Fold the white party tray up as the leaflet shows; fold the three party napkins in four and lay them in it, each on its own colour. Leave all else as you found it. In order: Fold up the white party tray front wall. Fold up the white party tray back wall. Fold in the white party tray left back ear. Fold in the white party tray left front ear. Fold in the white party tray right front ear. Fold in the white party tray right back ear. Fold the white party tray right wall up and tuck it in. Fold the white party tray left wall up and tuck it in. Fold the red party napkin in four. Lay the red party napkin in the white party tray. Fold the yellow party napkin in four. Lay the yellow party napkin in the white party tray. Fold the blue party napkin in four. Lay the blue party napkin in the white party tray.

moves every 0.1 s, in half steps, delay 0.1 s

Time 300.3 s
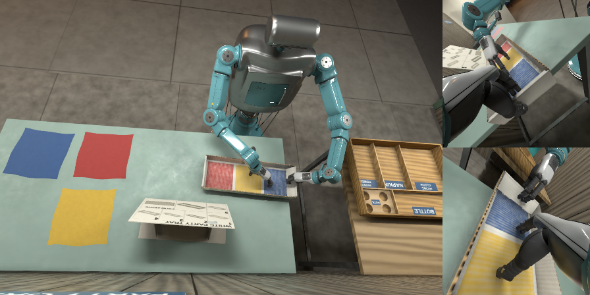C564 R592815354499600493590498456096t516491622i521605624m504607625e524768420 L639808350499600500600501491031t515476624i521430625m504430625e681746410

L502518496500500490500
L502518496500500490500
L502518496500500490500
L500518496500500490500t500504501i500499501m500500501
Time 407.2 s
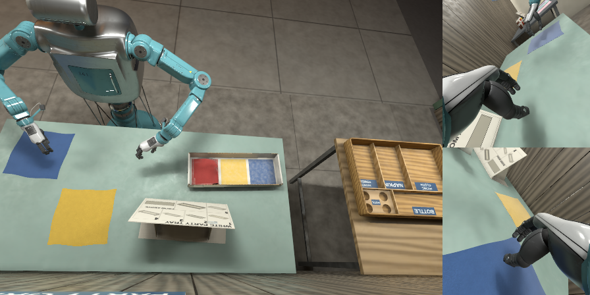C564 R323796379508599488548485414044t515517624i521577625m504577625e256756457 L439789373482598491584520551044t515483625i521424625m504423626e502743451

R541498438502516504500 L426514459502466496500
R539498438502516502500 L430516457502466494500
R535500438504516502500 L436516455504466494500
R533502438504516502500 L440514453504464496500
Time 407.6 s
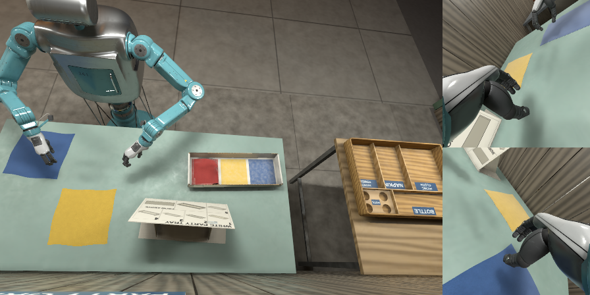C564 R331796366505599489538488408045t515517624i521577625m504577625e269765444 L424792365488599489570516570045t515483625i521423625m504423626e493752442

R531504434502516502500 L441514447504464496500
R531506430502514502500 L445516443504466496500
R531512428504512502500 L447518435506466498500
R529516426504514500500 L451520430506466498500
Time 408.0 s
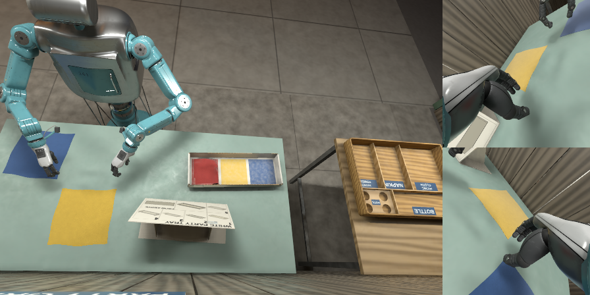C564 R338796352502600492528492404045t515517624i521577625m504577625e282767432 L412795354493599490550512586045t515483625i521423625m504423626e478761431

R527518426502514500500 L455522426506466496500
R525520430502514500500 L459524426506466496500
R521524436502514502500 L465528428506466498500
R517530442502512502500 L471534432506468498500
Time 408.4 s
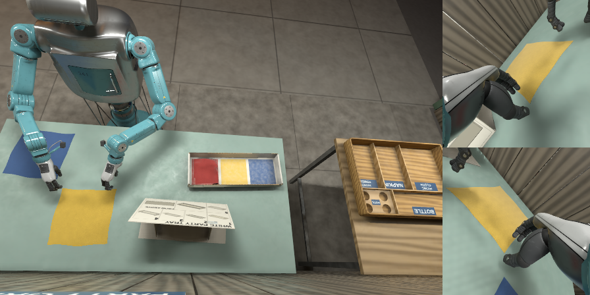C564 R344800337501600495518495402045t515517624i521577625m504577625e296764421 L402799339497600494528507596045t515483625i521423625m504423626e458763420

R513538448502508500500 L479542440504476496500
R510546456502504500500 L487548450504484496500
R504546468 L496550466
R502538480500502500500 L500544478502498500500
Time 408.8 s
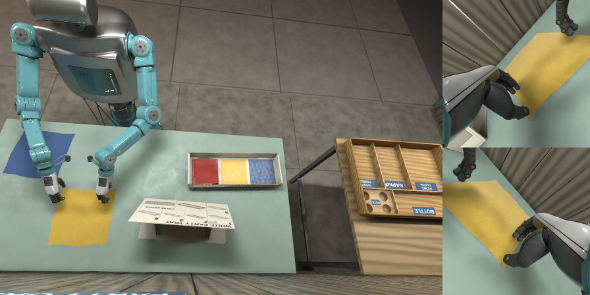C564 R347808326500600498512498401045t515517624i521577625m504577625e308760415 L397807326500600498510502599045t515483625i521423625m504423626e441759412

R500524490 L504528490
R500508496 L502510496
hold
hold
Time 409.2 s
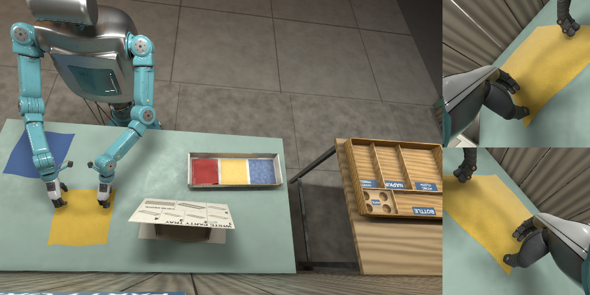C564 R347813323500600499511499401045t515517624i521577625m504577625e312759413 L398813323500600499510501600045t515483625i521423625m504423626e437758411

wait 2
R500502500 L500502500
R500504500 L500504500
R500506500 L498508500
R498508500 L500510500
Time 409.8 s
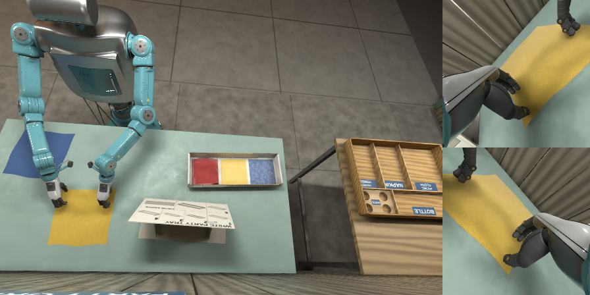C564 R347813323500600498511498401045t515517624i521577625m504577625e312759413 L397813323500600498510502600045t515483625i521423625m504423626e437758411

R498510500 L500510500
R500510500 L500508500
L498506500
R500508500 L500508500
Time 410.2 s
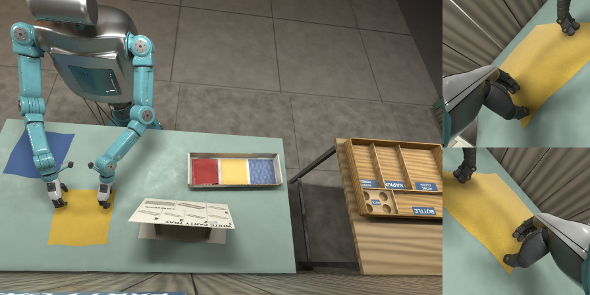C564 R347815323500600498511498401045t515517624i521577625m504577625e312759413 L397815323500600498510502600045t515484625i521423625m504423626e436758411

hold
Lt501499500
Rt501500501
hold
R500508500t502500501 Lt502499499
R502508504 L502508504m501500499
R502508514t502500500 L502508512
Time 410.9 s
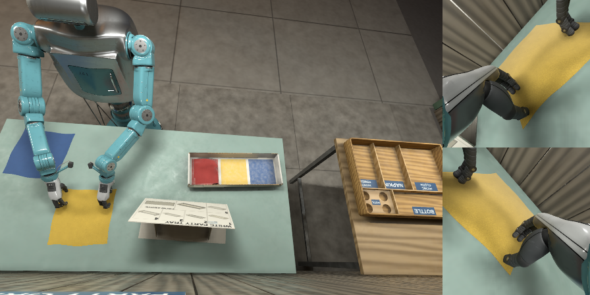C564 R347815323500600498511498401045t514517625i521577625m504577625e313759413 L397815324500600499510501600045t514483624i521423625m504423626e436758411

R504508526 L504508524
R504508534 L504506534t501502501
R504508540 L506506542
R504508542t501497500 L506506542
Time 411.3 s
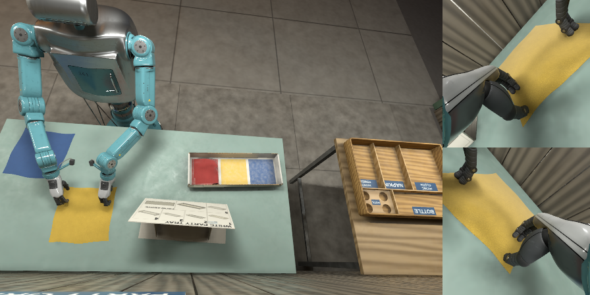C564 R348815327500600498511498401043t516519624i521577625m504577625e310762416 L398815328500600498510502600043t516481623i521423625m505423625e440761414

R504508544e474522526 L506506542t500503501m500500501e534522524
R506508544t501496500 L506506544t500504501
R504508544t500496500 L508506544t500504501
R504508542 L508508542
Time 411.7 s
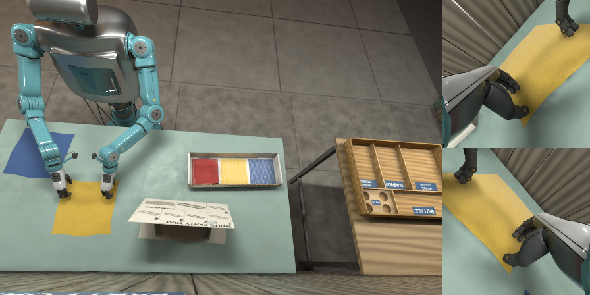C564 R349815336500600498511498401044t516518624i521577625m504577625e305767421 L399815336500600498510502600044t516482624i521423625m505423625e446766419

R502508542 L506508540t500504501
R504506542t500497501 L504508540
R504506544 L504508542t500504500
R504508544500502500500 L506508542
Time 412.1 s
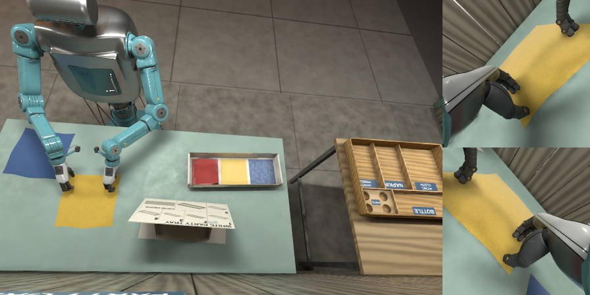C564 R350815344500600498511498401045t516517624i521577625m504577625e302771426 L400815344500600498510502600045t515483625i521423625m505423626e451769424

R504508544 L506508542500502500500
R504508542t500498500 L508506540
R504508542 L506506540t500502500
R504510544 L506506542
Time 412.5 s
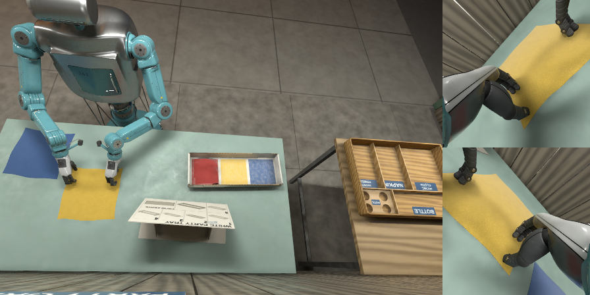C564 R351815352500600498510498401045t515517625i521577625m504577625e299774432 L401815352500600498511502599046t515484624i521423625m505423626e456772429

R504508546t500498500 L506506542
R504508546e486510524 L508508542e524506524
R504508544 L508508542
R504508544 L508508542t500502500
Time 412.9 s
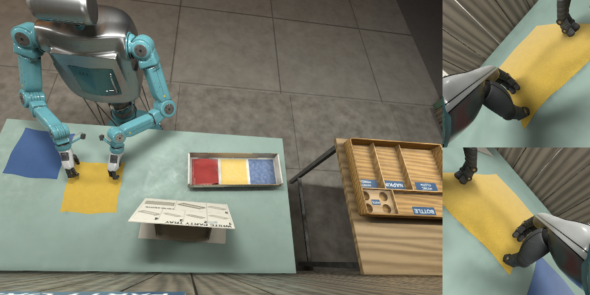C564 R352815361500600498510498401045t515517624i521577625m504577625e297776437 L402815360499600498511502599046t515484624i521423625m505423626e460774434

R506508544 L506508542
R506508544502502502500 L506506544
R504508542t500497501 L506506546
R504508544 L506506544
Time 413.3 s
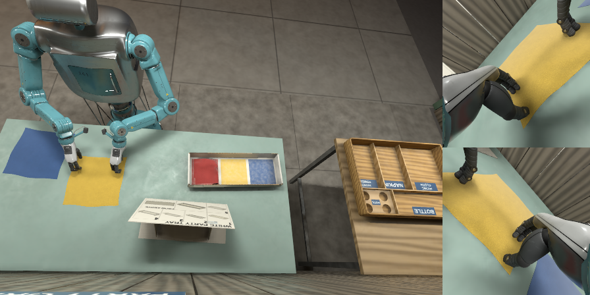C564 R353815369500600498510498401045t515517624i521577625m504577625e295778442 L403815369500600498511502599045t515483624i521423625m505423626e464775439

R504506544500500500500 L506506542
R504508544 L504506542502502500500m499501499
R504508538t500497500 L504506538t500502501
R502508532 L504506530
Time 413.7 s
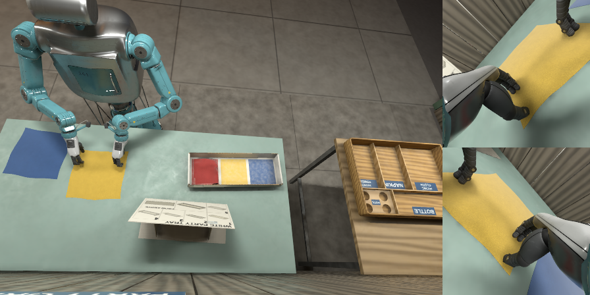C564 R354815378500600498510498400045t515517625i521577625m504577625e294780447 L404815377499600498511502599045t515484624i521423625m504423625e467776445

R502508522 L502506520
Lm500499501
hold
Rt501497500
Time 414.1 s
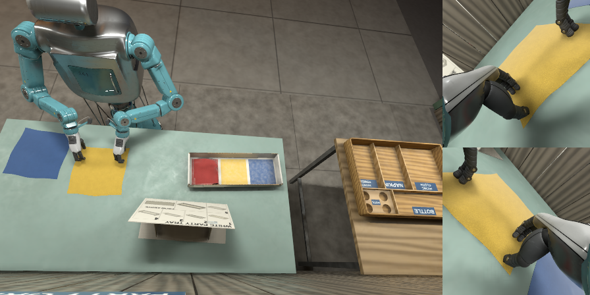C564 R355815382500600498510498400045t514517624i521577625m504577625e294781449 L405815382499600499511501599044t515483625i521423625m504424625e468777447

hold
R500506502 L502506502t500503500
R500496500 L502496502m501500500
R500484498t501498500 L502484498
R500478492t501500500 L500478490498500500500t500501500
R500478486t500502500e500492482 L500480484t500499500
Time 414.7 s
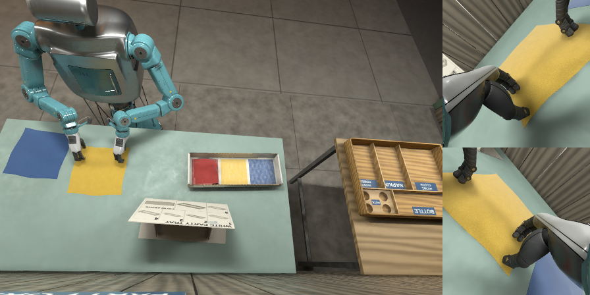C564 R355814382500600499510499400048t515514624i521577625m504577625e294781449 L405813382499600499512501599047t515485625i521423625m504423626e469777447

R500488476e502492476 L500488474t500498500
R500496466e506492476 L500496464
R502500456e512492474 L500500456
R499500450 L499498450
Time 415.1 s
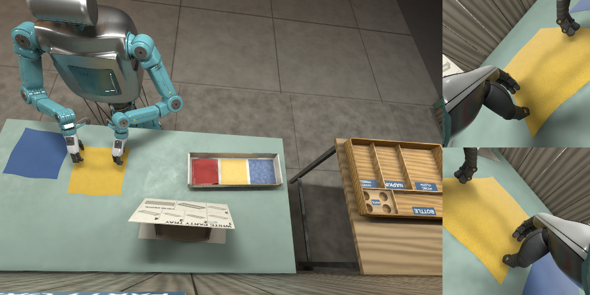C564 R355811377500600498510499400046t515516624i521577625m504577625e294780444 L405811377500600499511501599046t515484625i521423625m505423626e467776443

R499502448 L501500448
R497500446 L501502446e488488466
R499502450 L500504452
R500506458 L500506458
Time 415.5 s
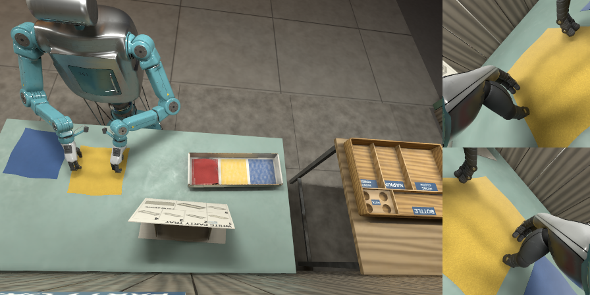C564 R355811366500600499510499400046t515516624i521577625m504577625e297777438 L405811366500600499512501599045t515483625i521423625m505423626e464774437

R500510470 L500510470
R500514480 L500514480
R500510490 L500512490
hold
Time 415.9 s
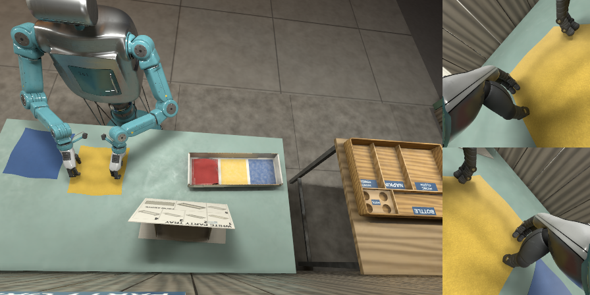C564 R355813359500600499510499400046t515516624i521577625m504577625e300776434 L405813359500600499512501599045t515483625i521423625m505423626e462773433

R500504500 L500504500
R500508500 L500506500
R502510500 L500508500
R502510500 L498508498
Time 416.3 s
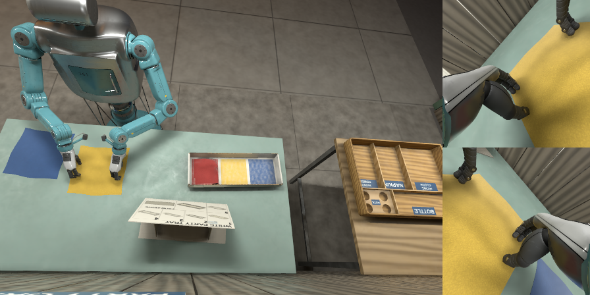C564 R355814359500600498510498400046t515516624i521577625m504577625e300776435 L405814358500600498511502599045t515483625i521423625m505423626e461773433

R500510500 L498510500
R500510500t500501500 L498510500
hold
R498510500 L500510500
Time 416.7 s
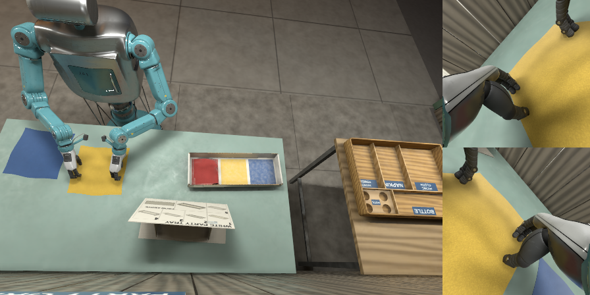C564 R355815359500600498510498400046t515516624i521577625m504577625e300776435 L404815358499600498512502599045t514484624i521423625m505423626e461773433

Lt502499500
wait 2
Rt500505500i500495500m500495500 Lt502495500i500505500m500505500
Lt501495500
Ri500495500m500495500 Li500505500m500505500
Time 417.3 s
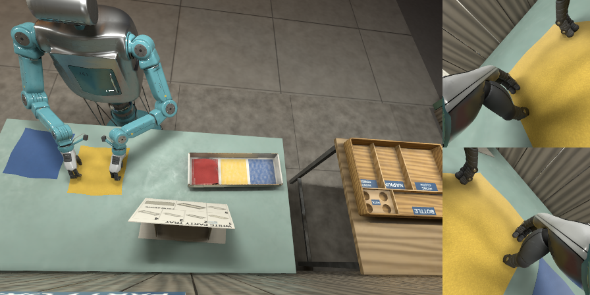C564 R355815359500600499510499400045t515516624i521576625m504576625e300776435 L404815358499600499512501599045t514484624i521424625m505424626e461773433

R498510500t500505500i500495500m500495500 Lt501495500i500505500m499506500
Ri500496500m500495500 Li500505500
Rt501505500i500496500m500495500 Lt501495500i500505500m500506500
Rt501505500i500495500m500495500 Lt501495500i500505500m500506500
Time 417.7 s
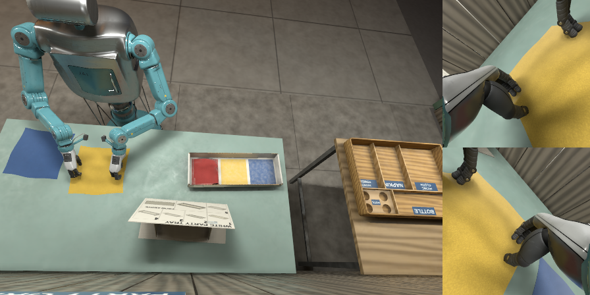C564 R355815359500600499510499400035t514519624i521569625m504569625e300776435 L404815358499600499512501599034t514480624i521431625m504431626e461773433

Rt501505500m500495500 Lt501495500i500505500m500506500
Rt501505500i500495500m500495500 Lt501495500i500505500m500506500
Rt500505500i500495500m500495500 Lt501495500i500505500m500506500
Rt500506500i500495500m500495500 Lt501494500i500505500m500506500
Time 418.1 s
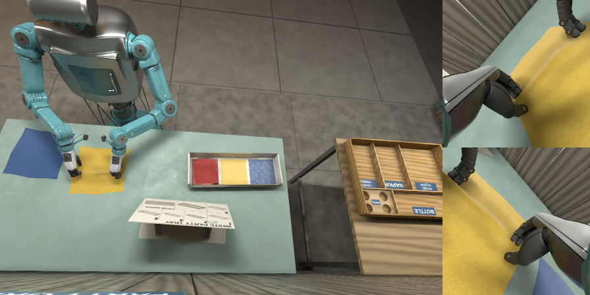C564 R355815359500600499510499400026t515522624i521564625m504563625e300776435 L404815358499600499512502599024t514477624i521437625m504438626e461773433

Rt500506500i500495500m500495500 Lt501494500i500505500m500506500
Rt500506500i500495500m500495500 Lt500494500i500505500m500506500
Rt501506500i500495500m500495500 Lt500494500i500505500m500506500
Rt501506500i500495500m500495500 Lt500494500i500506500m500506500
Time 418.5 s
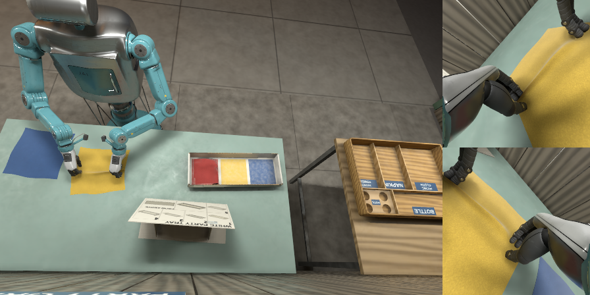C564 R355815359500600499510499400015t515527625i521558625m504557625e300776435 L404815358499600498512502599012t515472625i521443626m504446626e461773433

Rt501506500i500495500m500495500 Lt500494500i500506500m500506500
Rt500506500i500494500m500495500 Lt500493500i500506499
Rt500506500i500494499m500495500 Lt500493499i500506498
Rt500506500i500494499m500495500 Lt500496499i500503499m500502499
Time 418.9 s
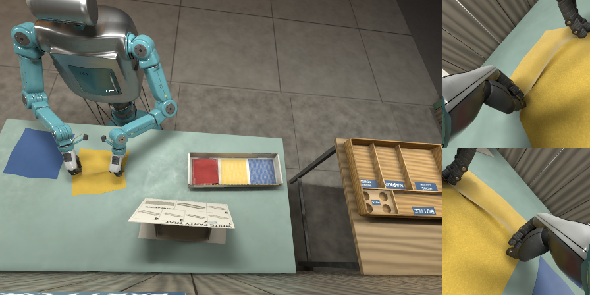C564 R355815359500600498510498400004t515533625i521552626m504551625e300776435 L404814358499600498512502599002t515467625i521449626m504452626e461773433

Rt500506500 Lt500492497i499505498m500503498
Rt500506500 Lt501489497i499507498m501504498
Rt500507500
Rt501509499
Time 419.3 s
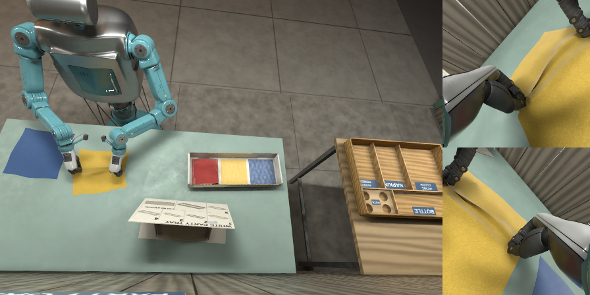C564 R355815359500600498510498400000t515537625i521547625m504547626e300776435 L404815358499600498512502599000t515466625i521451625m504452626e461773433

Rt501509499
Rt501508497i499497499m500498499
Rt501512496i499494498m501497498
Rt501514496i499493498
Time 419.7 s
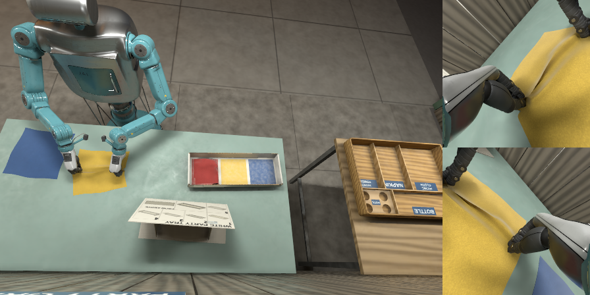C564 R355815359500600498510498400000t514539626i521548625m504547626e300776435 L404815358499600498512502599000t515466625i522451625m505452626e461773433

hold
hold
hold
hold
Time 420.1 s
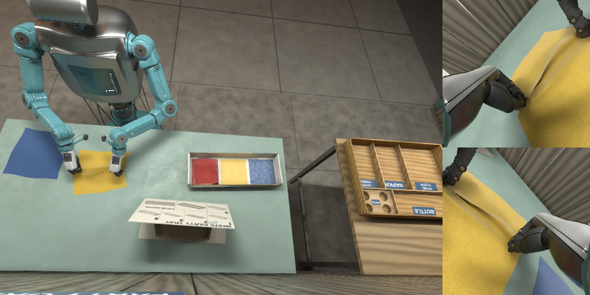C564 R355815359500600498510498400000t514541626i521548625m504547626e300776435 L404815358499600498512502599000t515466625i522451625m505452626e461773433

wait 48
R498494498
R496480498504500500500
R498478496502500500500
L502512502
hold
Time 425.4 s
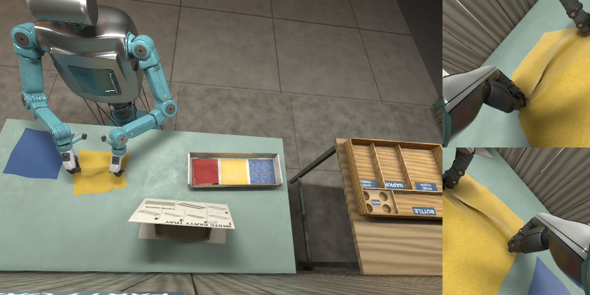C564 R355812359500600500510500400000t514541626i521548625m504547626e300776434 L404815358499600498512502599000t515466625i522451625m505452626e461773433

Rt501502498i500502500m500503499
hold
hold
Rt501505499i499500500
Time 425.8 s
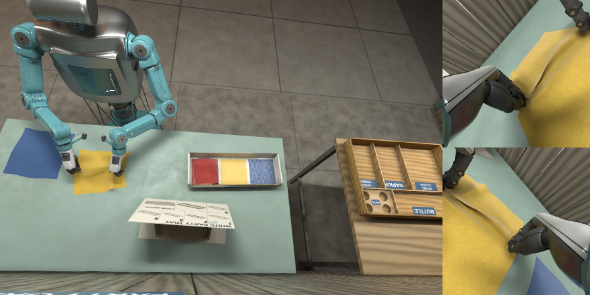C564 R355812359500600499510499400000t514540625i521549625m504549625e300776434 L404815358499600498512502599000t515466625i522451625m505452626e461773433

Rt501508498i500499499m500499500
R500502498t502509498
hold
Rt502505499i500501500m499500500
Rt501504499
hold
Rt501504499i500502500
